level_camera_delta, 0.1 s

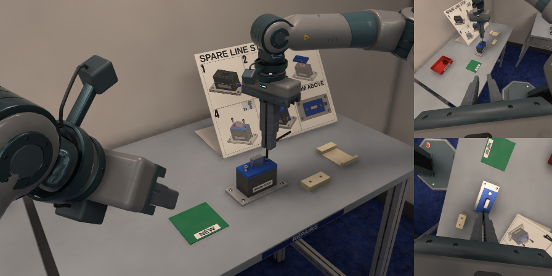R 122 466 785, 0 100 1, -69 0 72, 4. L -81 307 396, 29 71 64, 91 0 -42, 24. Base. Camera 586, -3 49 87, 100 5 0

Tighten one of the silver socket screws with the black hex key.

R497501501500423500496 L500500500 B500500500
